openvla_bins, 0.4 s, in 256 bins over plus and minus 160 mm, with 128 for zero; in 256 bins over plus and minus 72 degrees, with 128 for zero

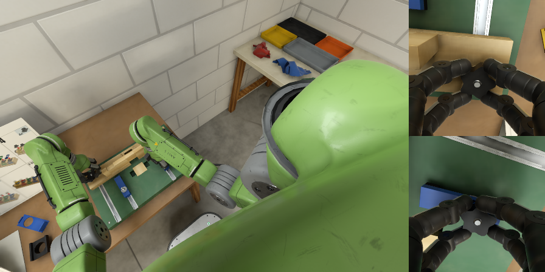R -189 109 789, 0 51 86, 85 46 -27, 2, tips 19 -11 145, 18 6 143, -18 18 147, -18 -14 146. L -479 164 757, 0 50 86, -73 59 -35, 10, tips 19 13 145, 18 -13 145, -18 -13 145, -18 11 145. Base. Camera 818, 0 -50 -86

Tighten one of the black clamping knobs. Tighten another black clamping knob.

128 127 128 129 170 200 0 128 128 128 128 128 128 128 128 128 128 128 128 127 128 128 128 170 200 0 128 128 128 128 128 128 128 128 128 128 128 128 128 128 128
